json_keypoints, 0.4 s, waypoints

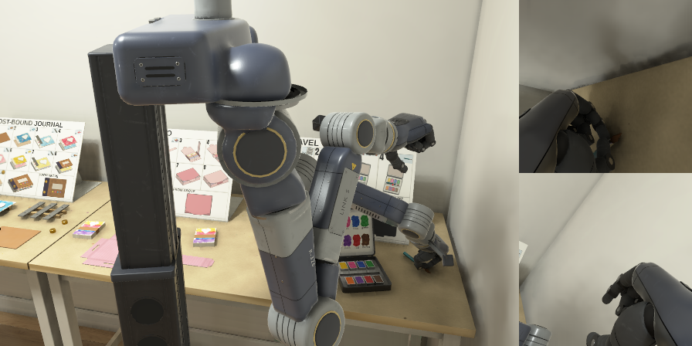R 405 29 397, 51 34 -79, 66 44 61, 25, tips 15 19 125, 15 75 125, 6 43 74, -10 40 66, -22 39 59. L 565 208 2, -11 32 -94, -94 -35 -1, 0, tips 16 -41 104, 19 -52 108, 7 -43 69, -10 -40 62, -21 -40 56. Base. Camera 35 -759 695, 8 92 -37, 100 -9 -2
{"right": {"points": [344.4, -11.4, 491.9, 390.5, 19.1, 383.0, 420.2, 39.2, 410.7], "thumb": [15.2, 18.6, 124.9], "index": [15.2, 74.5, 125.4], "middle": [6.3, 43.3, 74.2], "ring": [-9.8, 40.4, 66.3], "little": [-21.6, 38.6, 59.1]}, "left": {"points": [578.7, 169.2, 115.2, 555.7, 204.4, 2.4, 574.4, 211.4, 2.5], "thumb": [16.2, -41.3, 103.9], "index": [19.4, -52.3, 108.0], "middle": [6.5, -43.5, 69.2], "ring": [-9.5, -40.3, 61.8], "little": [-21.2, -39.6, 55.9]}, "base": [0.0, 0.0, 0.000]}

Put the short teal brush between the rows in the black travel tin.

{"right": {"points": [345.4, -11.1, 491.9, 391.5, 19.4, 383.0, 421.2, 39.5, 410.6], "thumb": [15.5, 18.2, 124.8], "index": [15.2, 74.3, 125.4], "middle": [6.2, 44.0, 73.9], "ring": [-9.8, 40.5, 66.4], "little": [-21.1, 38.2, 58.8]}, "left": {"points": [577.1, 169.4, 108.7, 550.9, 203.8, -4.0, 574.1, 212.5, -4.0], "thumb": [18.0, -31.4, 106.7], "index": [18.0, -61.8, 107.6], "middle": [6.5, -43.3, 73.6], "ring": [-9.9, -39.7, 66.4], "little": [-21.3, -38.6, 59.7]}, "base": [0.0, -0.1, 0.000]}
